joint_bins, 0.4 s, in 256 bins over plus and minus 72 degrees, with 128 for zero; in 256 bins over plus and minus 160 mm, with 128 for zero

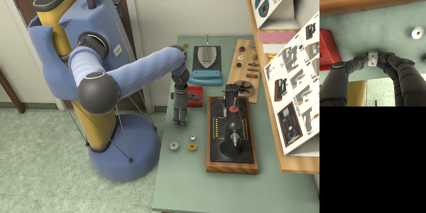R joints 129 54 -128 137 -71 12 -96, 529 -305 803, -1 0 -100, -12 -99 0, 20, tips 0 -21 175, 15 21 177, -15 21 177. Torso joints 480. Base. Camera 702 -1211 1801, -21 68 -70, 97 21 -9

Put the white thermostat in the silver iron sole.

133 128 129 128 127 132 128 9 128 127 129 128 128 128 128 129 128 128 128 128 128
